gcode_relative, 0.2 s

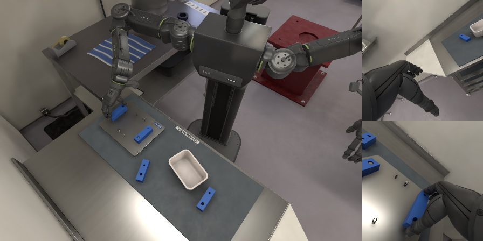R 413 -371 61, 5 6 -100, 96 -26 4, 81, tips 13 -11 103, 18 88 104, 4 86 106, -10 82 102, -23 81 89. L 324 465 274, 0 0 -100, -100 0 0, 81, tips 13 10 103, 18 -89 104, 3 -90 105, -11 -90 102, -24 -88 86. Base. Camera 825 150 844, -52 -25 -82, -43 90 0

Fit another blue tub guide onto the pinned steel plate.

T1 G91 G1 X-0.7 Y-0.4 Z-2.0 A0.2 B-0.4 C0.0 S69.3
T2 G91 G1 X-0.4 Y0.0 Z0.1
